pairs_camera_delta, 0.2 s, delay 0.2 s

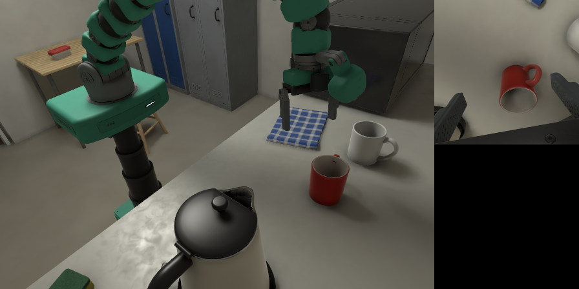R 216 -59 651, 12 89 44, 96 -23 19, 110. Camera 1438, -10 -79 -61

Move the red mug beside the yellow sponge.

position x=+29 y=+66 z=-42 rotation rx=-2.8 ry=+8.9 rz=+4.2
